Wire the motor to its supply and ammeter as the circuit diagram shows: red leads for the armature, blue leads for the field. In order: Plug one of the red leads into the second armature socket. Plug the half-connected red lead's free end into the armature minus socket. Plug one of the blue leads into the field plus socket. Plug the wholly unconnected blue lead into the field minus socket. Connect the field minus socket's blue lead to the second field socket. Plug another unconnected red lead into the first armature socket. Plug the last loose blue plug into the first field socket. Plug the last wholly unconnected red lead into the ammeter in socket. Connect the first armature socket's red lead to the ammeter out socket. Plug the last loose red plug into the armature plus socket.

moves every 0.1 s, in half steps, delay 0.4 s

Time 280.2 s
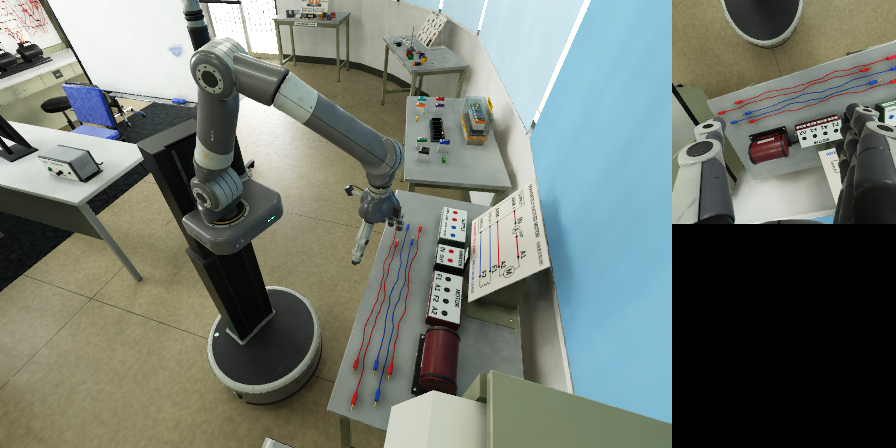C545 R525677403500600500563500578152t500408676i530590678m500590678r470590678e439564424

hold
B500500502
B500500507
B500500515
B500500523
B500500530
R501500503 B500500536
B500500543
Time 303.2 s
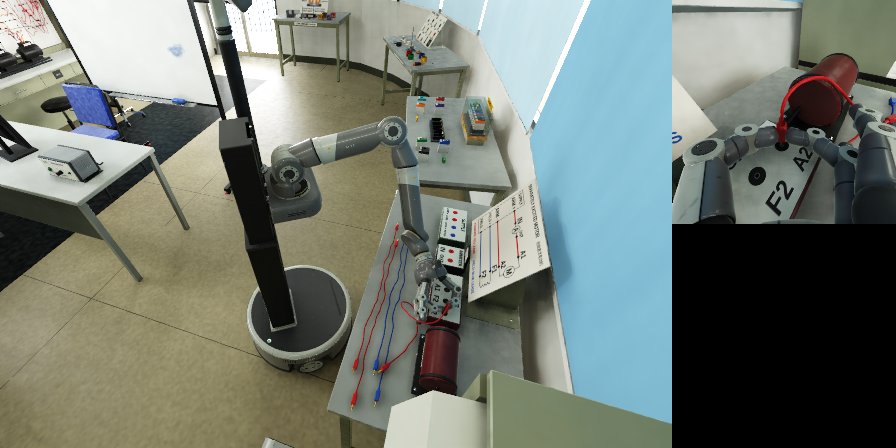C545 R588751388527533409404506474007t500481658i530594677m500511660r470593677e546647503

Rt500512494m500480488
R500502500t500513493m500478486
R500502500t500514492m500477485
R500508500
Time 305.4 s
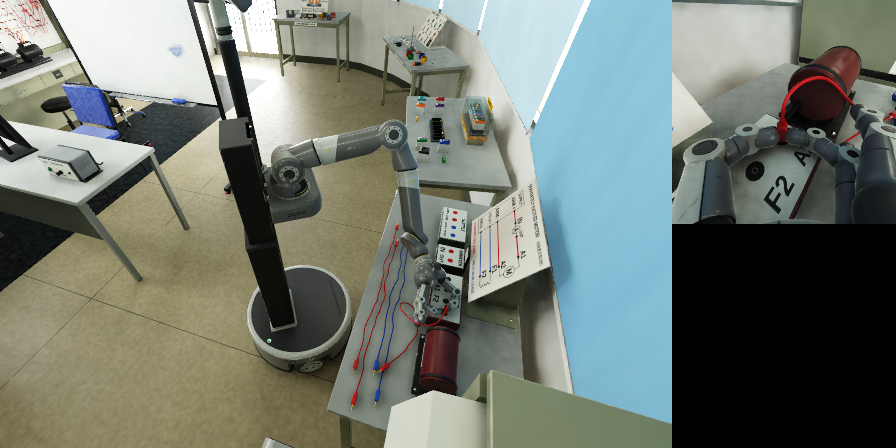C545 R588754388527533410404506474006t500482657i530595676m500512660r470595677e547650502

R500502500t500506497i500513493m500490493r500514492
R498500508t500499500i500521488m500504499r500522487
R495498518t500496501i500525483m500508500r500516490
R493492530t500496501i500518487m500509500r500515488
R496488534m500506500r500511491
R498492521t500498500m500502500
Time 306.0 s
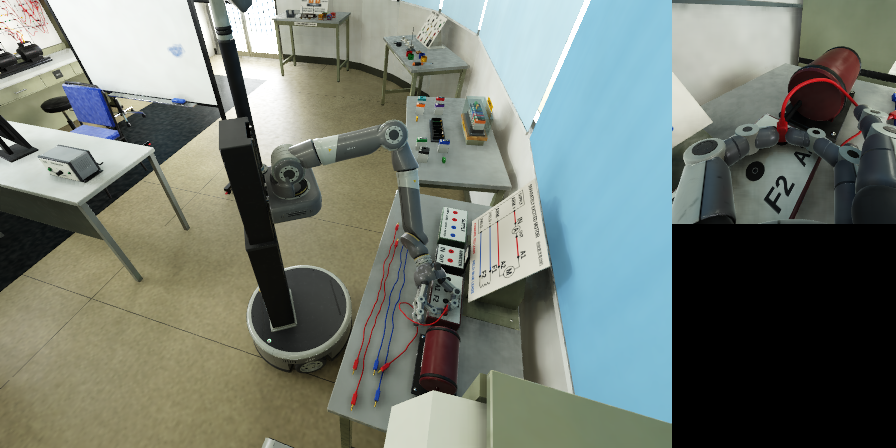C545 R588754388527533409404506474007t500482657i530602672m500512660r470603672e547651503

hold
hold
hold
R503488515514500498500t500496500m500504500e490452486
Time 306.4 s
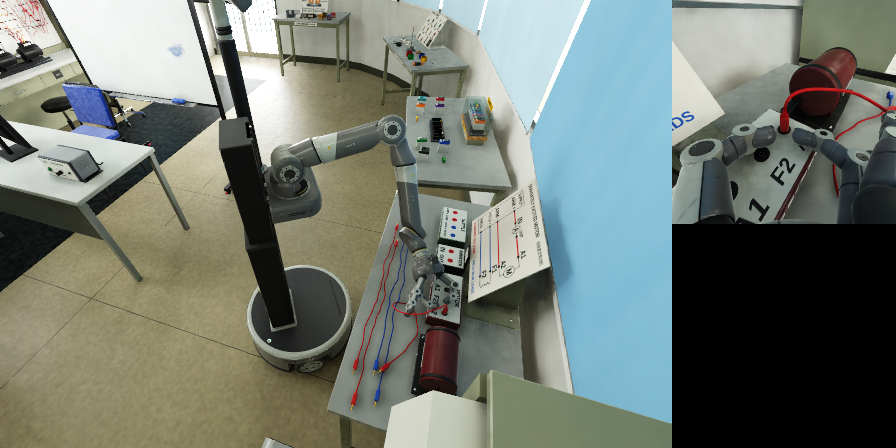C545 R587752394527533410404506473019t500478658i530624658m500520660r470623658e546648507

R504476531527498496500e476412476
R506468537533498493500
R510468537534500491500
R517462541535500489500
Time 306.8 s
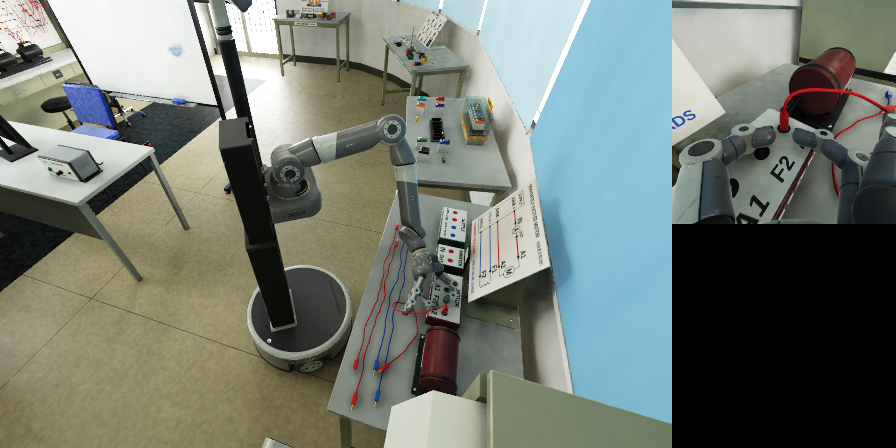C545 R587752395527534410404507474019t500477658i530624657m500520660r470625657e546648507

R517456545535502489500
R521450554534502486500
R522446557532502485500
R505454534527500487500
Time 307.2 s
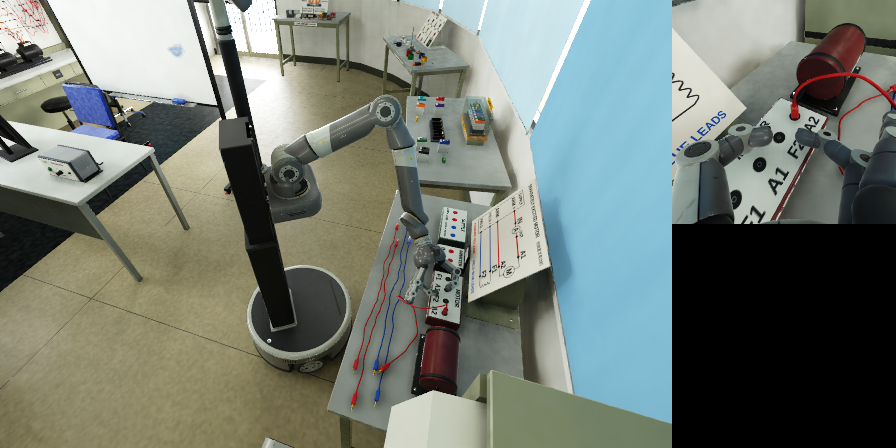C545 R589746403530553421405519476027t500474658i530624657m500524660r470625657e539628502

R484464501523500490500
R463478463522504493500
R451490438521506495500
R439498427520508497500
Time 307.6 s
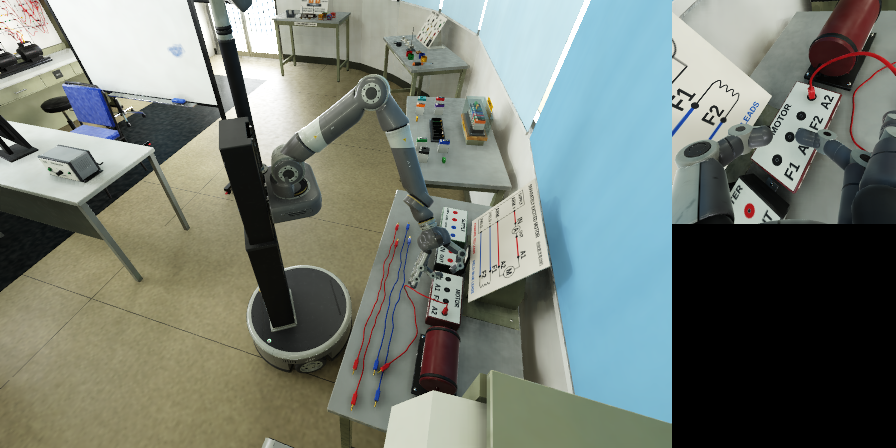C545 R593735415536567435407534484027t500474658i530624657m500524660r470625657e527609497

R432498422517512498500
R431502421515518501500
R432510422513522505500
R442518429511524508500
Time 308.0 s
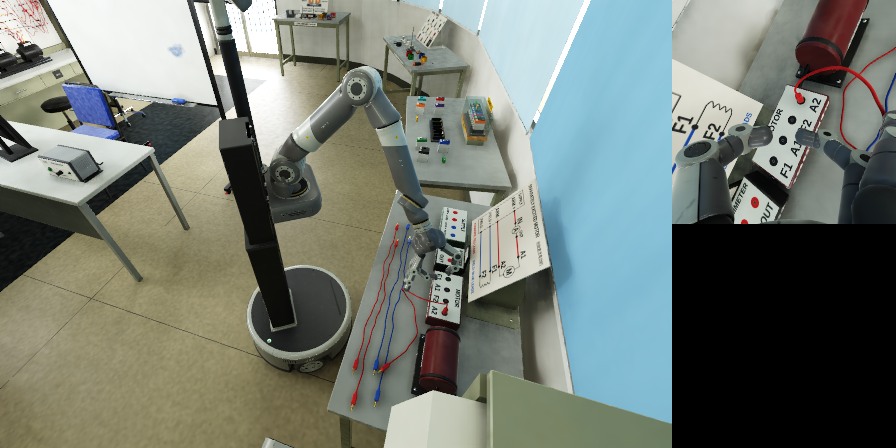C545 R585731406537574445409541493027t500474658i530624657m500524660r470625657e518599484

R448522435511526508500
R455522443509526509500
R456522446508526511500
R460524447508528511500
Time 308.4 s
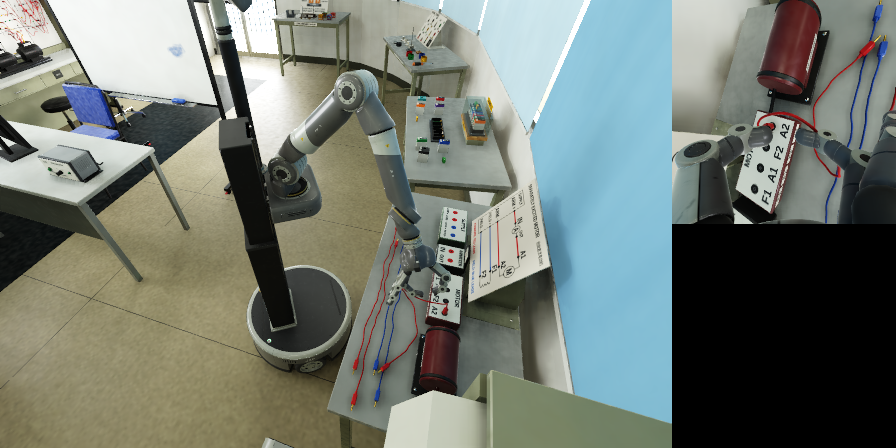C545 R569733389528581448409539511027t500474658i530624657m500524660r470625657e513597472

R459528449508528511500
R458532451510528512500
R460532452511530513500
R463532454511532513500
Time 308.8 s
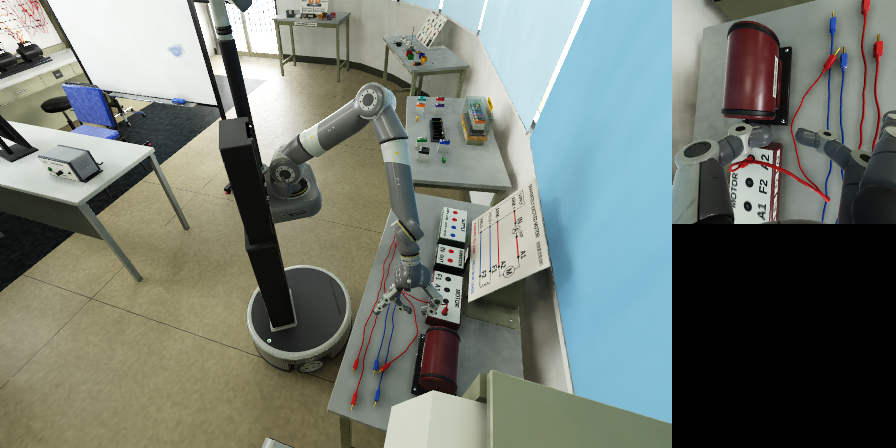C545 R559738376512586451411531532027t500474658i530624657m500524660r470625657e528611481

R467532456510532512500
R469530459511530513500
R471528465512530511500
R473526470513532509500
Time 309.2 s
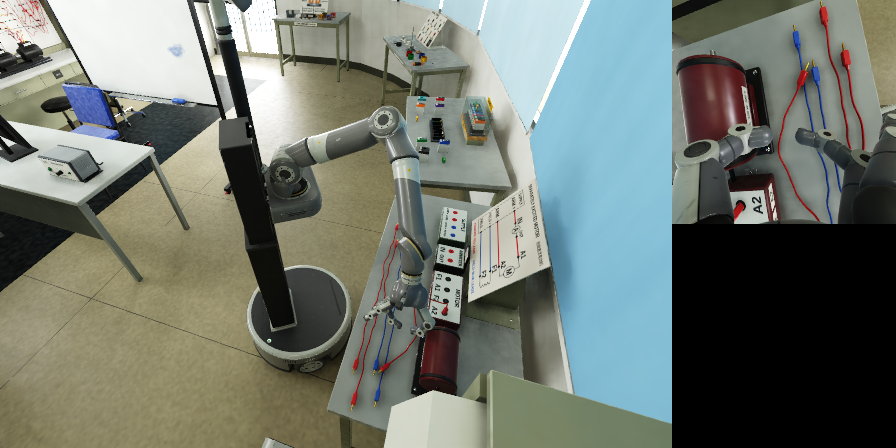C545 R549745365494590458418520554027t500474658i530624657m500524660r470625657e539629479

R474524473513532509500
R473528470513530509500
R473534470513530509500
R477536475511522506500
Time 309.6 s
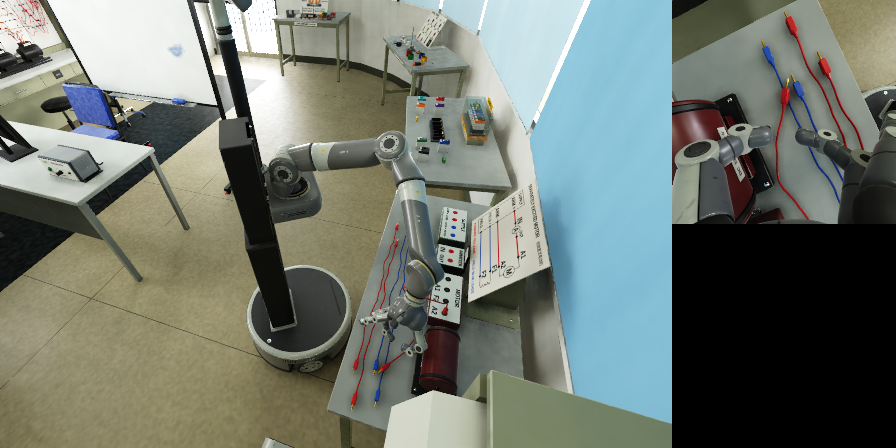C545 R542752357476592470433507574027t500474658i530624657m500524660r470625657e543644467

R482534482505512503500
R491522491
R497510496501500498500
R501502498501500498500
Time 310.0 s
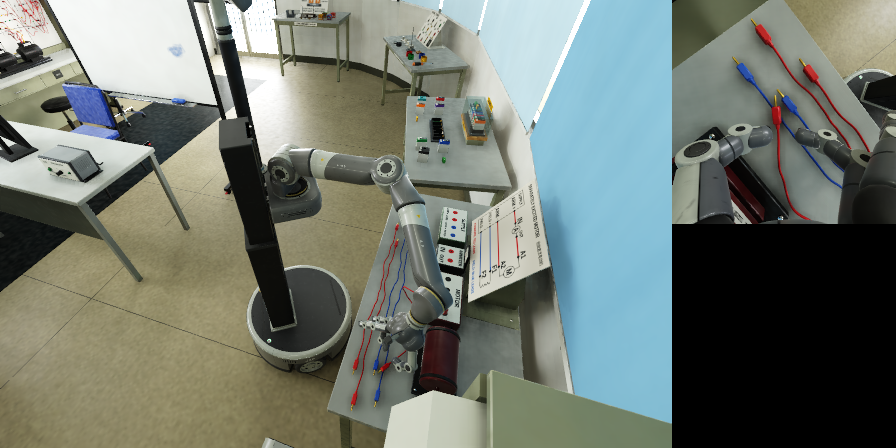C545 R536758351464592486452494587027t500474658i530624657m500524660r470625657e539656451

hold
hold
R499502493500510500500
R499506488500520500500
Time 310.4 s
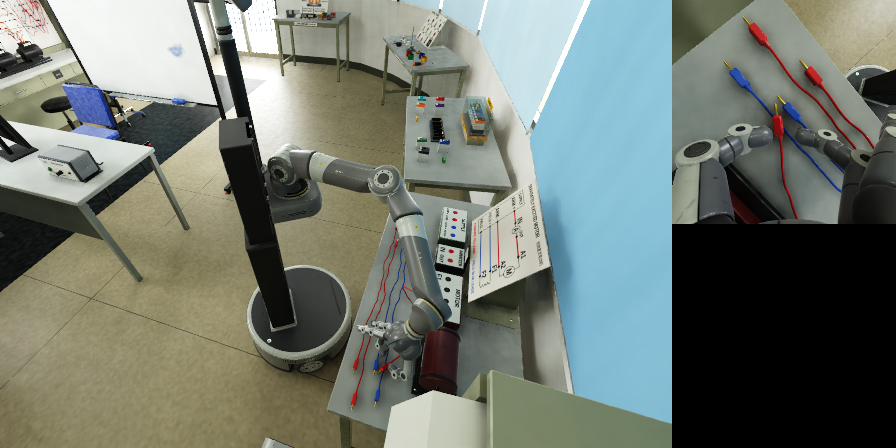C545 R534763349463592489455492589027t500474658i530624657m500524660r470625657e537661445

R497514492500514500500
R500520500
R504522502500500500500
R503522499
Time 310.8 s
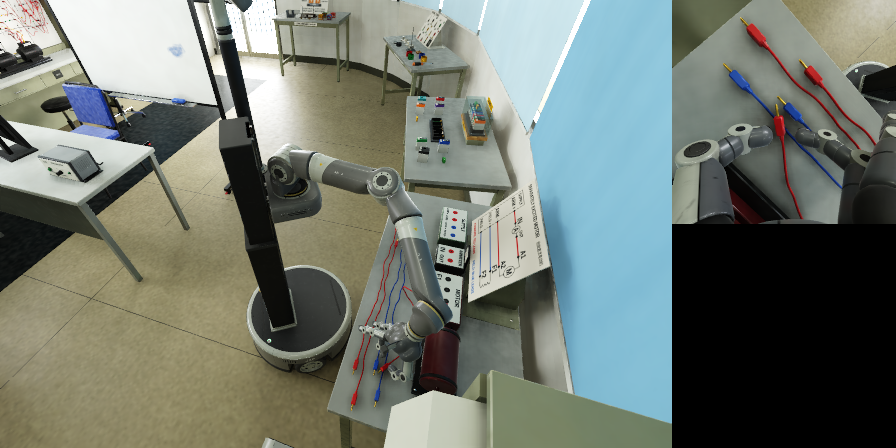C545 R534763348463592491460492591027t500474658i530624657m500524660r470625657e536661443

R498520499
R499514502
R502508501
hold
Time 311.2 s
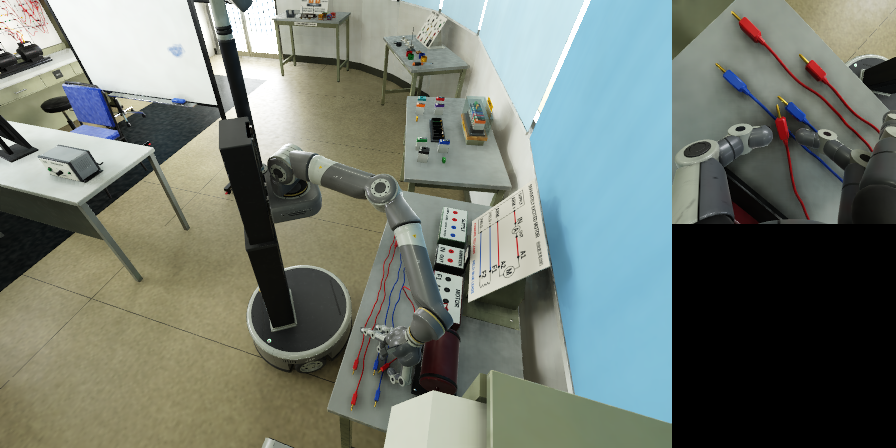C545 R534767347462592493464492593027t500474658i530624657m500524660r470625657e534665440

Rt500499501
R501504503
Rt500504502m500496500
Rm500495500
Rt500504501m500495500
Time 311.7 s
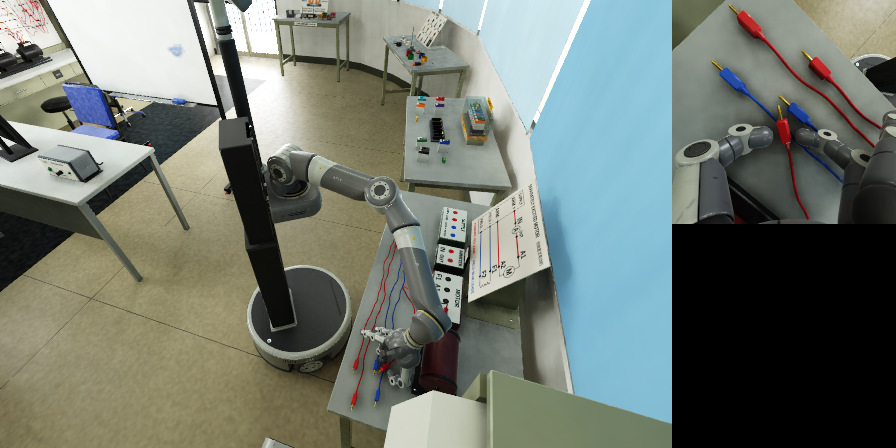C545 R534769347462592493464493593026t500475656i530624657m500524660r470625657e534667439

R499506502t500503501m500495500
Rt500502501m500495500
Rt500502501m500495500
Rt500503501m500495500
R496506503t500503501m500495500
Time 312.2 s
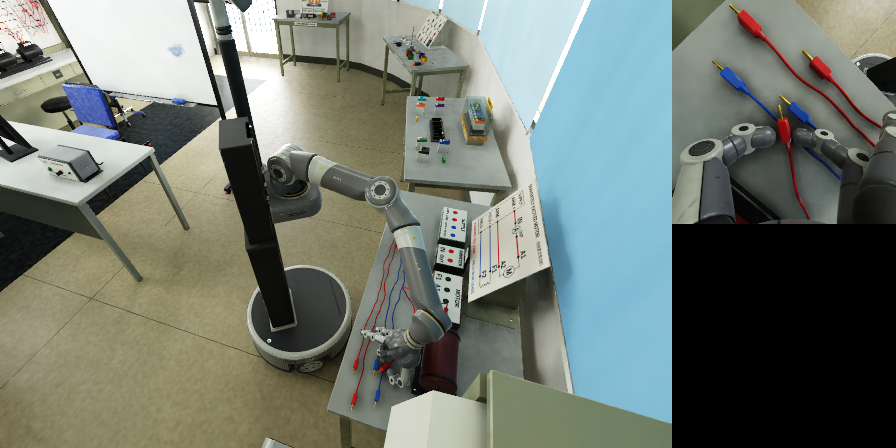C545 R534769347463592493464493593019t500478657i530624657m500520660r470625657e534667440

Rt500501499m500495498r500499501
Rt500507496i500494505m500487492r500495504
Rt500512493i500493506m500479487r500493506
Rt500513494i500492506m500478487r500493506
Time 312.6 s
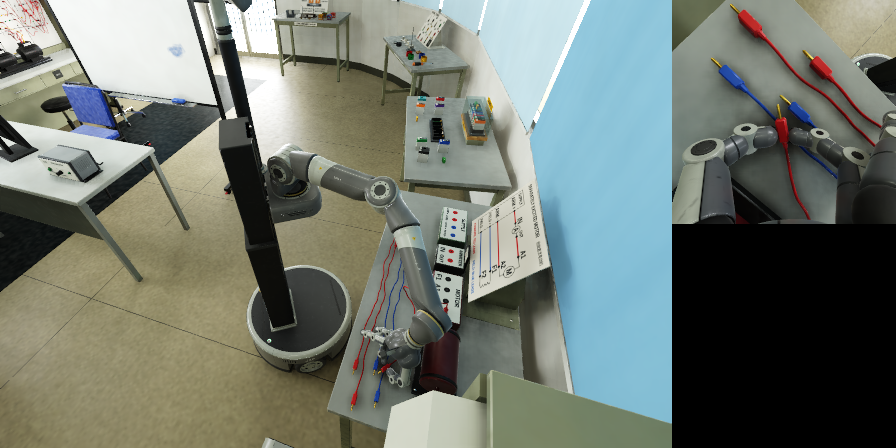C545 R535769347463592492464493593012t500480657i530624657m500515660r470625657e534667439

Ri500492506r500492506
Ri500492506r500492506
Rt500513494i500492505r500492506
R500500500i500492505r500492506
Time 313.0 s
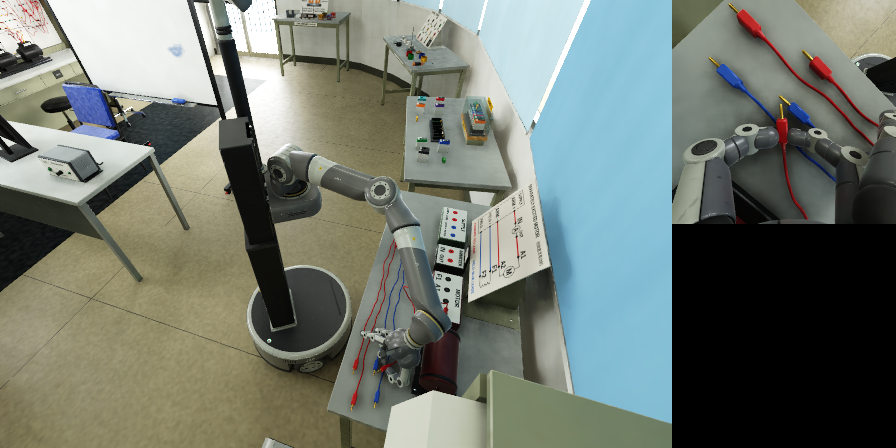C545 R534770347463592493464493593007t500482656i530620661m500513659r470621660e534667439

R500494500i500492505m500478487
R500486500i500492505r500492506
R500480500i500492505r500492505
R500476500t500512494i500494503m500480488r500492505
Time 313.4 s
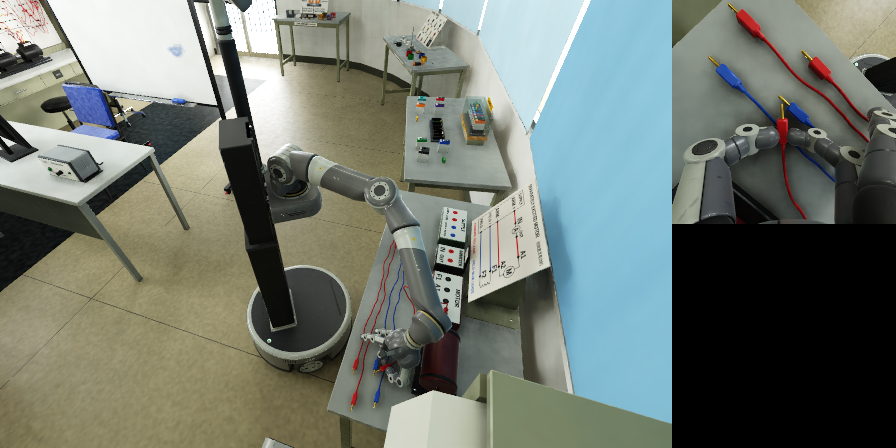C545 R534770347462592494464492593007t500482656i530611668m500512659r470618663e534667439

R501476503t500508496i500496502m500485492r500492505
R501484503t500506498i500497501m500489495r500492505
Ri500497501
Rm500489494r500497501
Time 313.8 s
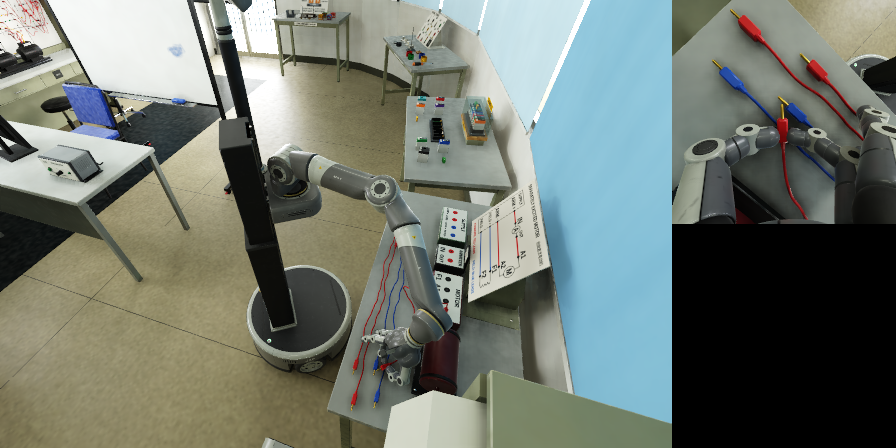C545 R534767347462592493464492593007t500482657i530601674m500512660r470610669e534665440

hold
R496498498500498500500
R487496491501490498500r500497501
R480494483502480496500
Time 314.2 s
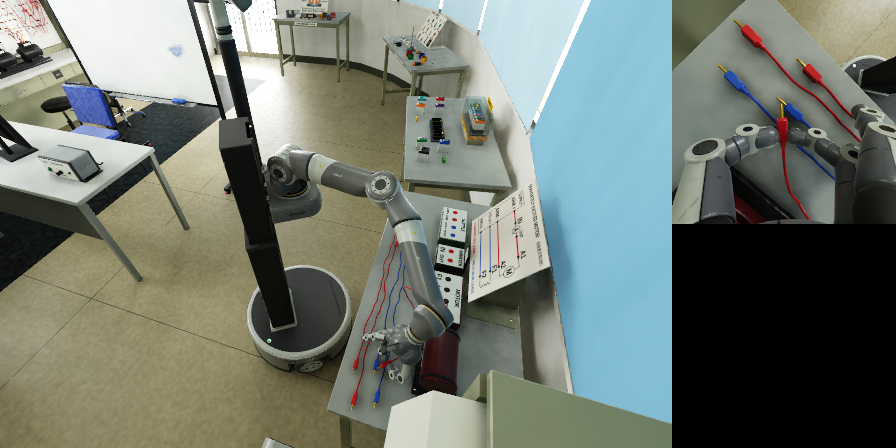C545 R534764348462592493464492593007t500482657i530596676m500513661r470601674e535663441

R476494481503472495500t500507497m500488493r500496502
R479494484504468493500t500508496m500485491
R481496485504466493500t500510495m500483490
R481498485504464493500t500511494m500481488e491468495
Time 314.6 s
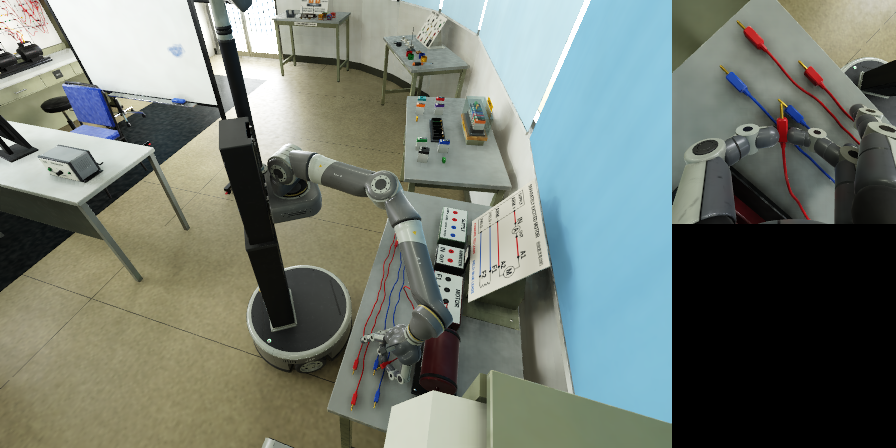C545 R533763347463593492460492591007t500482657i530594677m500513661r470599675e535662441

R481498485505464494500t500512493m500480487
R481498485505466494500t500513492m500478485
R481500485505466494500
R481502485507466495500t500513493
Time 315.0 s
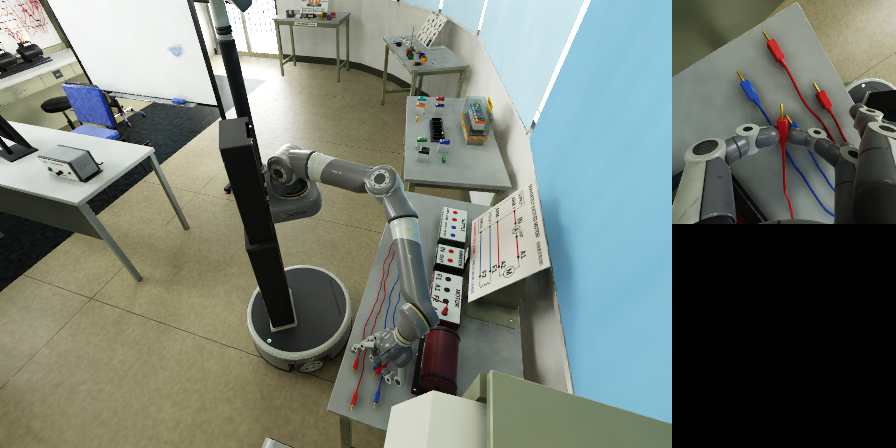C545 R528762343470595487440492579007t500482657i530594677m500513660r470595676e534657441

R479502484507466495500
R481500484507466495500
R478502482506470497500
R478508482505476498500
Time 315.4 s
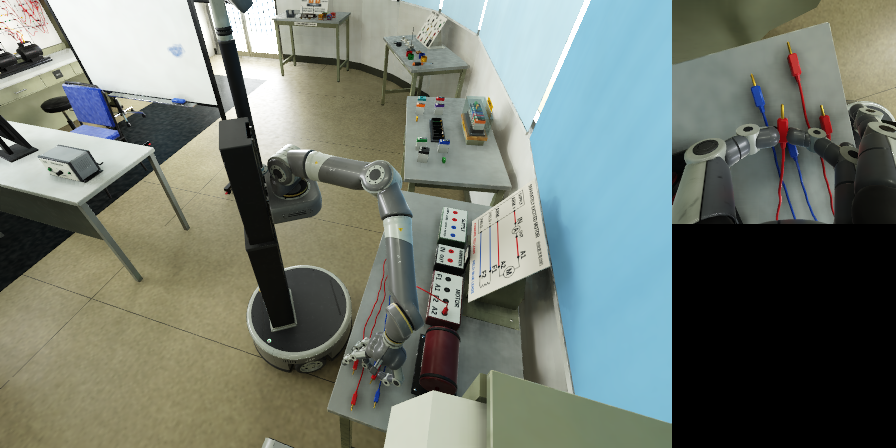C545 R525762339479596484420492559006t500483657i530594677m500512660r470595676e531651438

R486516488503486499500
R493524496
R500522500t500512494m500480488r500499500
R500518500t500508496i500498501m500485491r500497501
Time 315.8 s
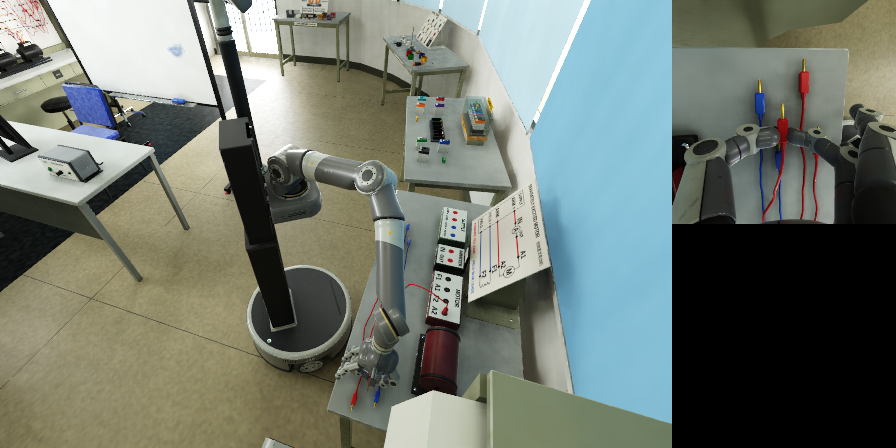C545 R520763336486598485407492537006t500483657i530594677m500512660r470595676e526648433

R498514499t500506497m500488493
R497514501t500508496i500499500m500486492r500497501
Rt500509495m500484490
Rt500511495i500501499m500481489r500497501
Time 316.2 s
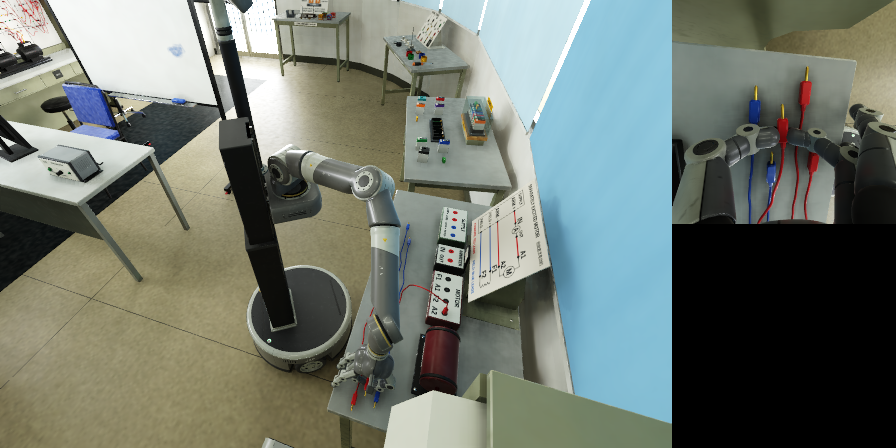C545 R518767334487598485405492531006t500483657i530594677m500512660r470595676e524650430

R498508499t500512493m500479487r500496502
Rt500514493m500477486
Ri500501500m500478486r500497502
R500506500t500508495i500509496m500485490r500502499
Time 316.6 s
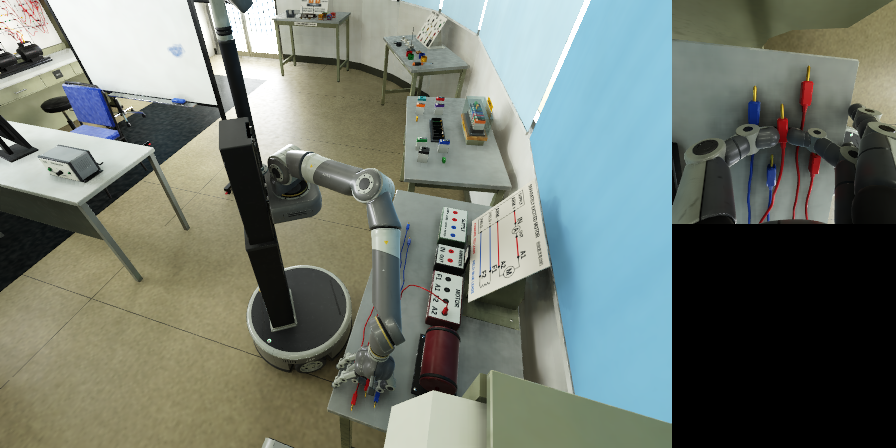C545 R518769334485598486405490531007t500482657i530593677m500513660r470598674e524652429

R502506501499500497500t500499499i500520489m500500497r500510494
Rt500492501i500527483m500510500r500515491
Rt500491501i500521485m500512500r500517489
Rt500490502i500512490m500511501r500513491
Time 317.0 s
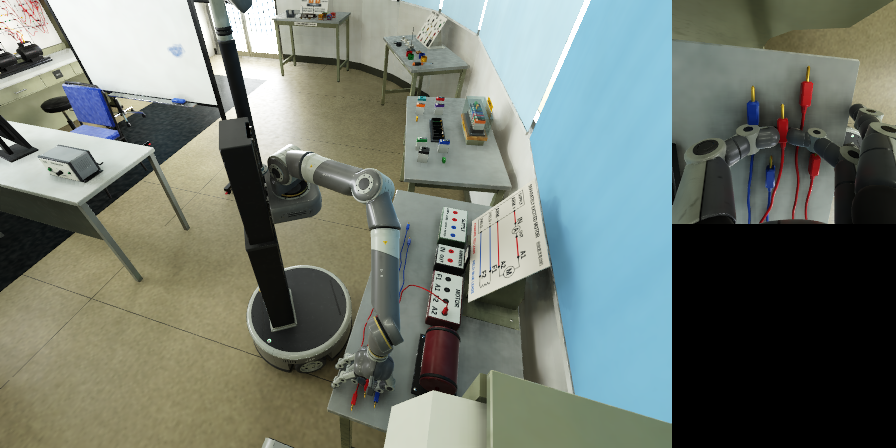C545 R518769334486598486405491530006t500483657i530594676m500512660r470600673e524652429

Rt500492502m500505501r500510492
Rt500493502i500503497m500501500
Rt500495502i500503497m500499500
Ri500503497
